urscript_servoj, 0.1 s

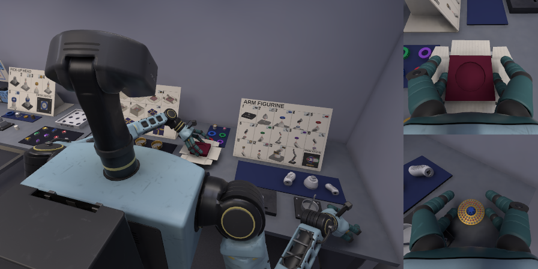R joints -25 13 38 115 -1 -48 122, 361 -611 27, 54 -66 -53, -78 -63 0, 53, tips 19 -36 131, 19 33 131, -19 35 131, -19 -34 131. L joints 66 10 -64 37 109 -68 9, 608 -10 66, -1 -77 -64, -100 2 -1, 103, tips 19 60 131, 19 -59 131, -19 -51 134, -19 50 134. Torso joints 652. Base. Camera -192 -232 720, 79 22 -57, 27 -96 0
servoj([-0.4442, 0.2330, 0.6709, 2.0106, -0.0170, -0.8447, 2.1276]) # right
rq_move(134) # right
set_thumb([0.019, -0.036, 0.131]) # right
set_index([0.019, 0.033, 0.131]) # right
set_middle([-0.019, 0.035, 0.131]) # right
set_ring([-0.019, -0.034, 0.131]) # right
servoj([1.1491, 0.1739, -1.1202, 0.6500, 1.9001, -1.1913, 0.1574]) # left
rq_move(20) # left
set_thumb([0.019, 0.060, 0.131]) # left
set_index([0.019, -0.059, 0.131]) # left
set_middle([-0.019, -0.051, 0.134]) # left
set_ring([-0.019, 0.050, 0.134]) # left
set_torso([0.652])
set_base([0.000, 0.000, 0.0000])

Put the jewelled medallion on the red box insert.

servoj([-0.4428, 0.2335, 0.6713, 2.0080, -0.0141, -0.8442, 2.1286]) # right
rq_move(162) # right
set_thumb([0.019, -0.030, 0.130]) # right
set_index([0.019, 0.026, 0.130]) # right
set_middle([-0.019, 0.026, 0.130]) # right
set_ring([-0.019, -0.026, 0.130]) # right
servoj([1.1488, 0.1728, -1.1204, 0.6486, 1.8998, -1.1903, 0.1564]) # left
rq_move(19) # left
set_index([0.019, -0.060, 0.131]) # left
set_middle([-0.019, -0.049, 0.135]) # left
set_ring([-0.019, 0.048, 0.135]) # left
set_base([0.000, 0.000, 0.0001])
